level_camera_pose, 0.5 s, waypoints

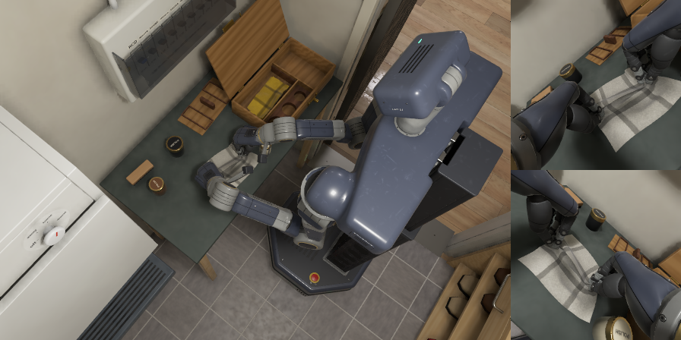R -6 1249 550, -8 99 -10, -92 -4 39, 0, tips 14 39 126, 21 51 126, 4 52 126, -12 47 122, -28 49 109. L -91 1249 456, 10 99 13, 61 4 -79, 0, tips 15 -41 122, 23 -43 123, 2 -46 125, -13 -47 122, -27 -49 109. Base. Camera 2120, 3 93 36, 100 -3 0
R499812387492599490408496539000t500500500i500500500m500500500r500500500l500500500 L477812364510599513561504421000t500500500i500500500m500500500r500500500l500500500 B500500500

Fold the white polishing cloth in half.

R498809388492599490408496539000t504526490i499488495m500494497l500501500 L477809364510599513561504421000t501497499i497501499m502502499r500499500
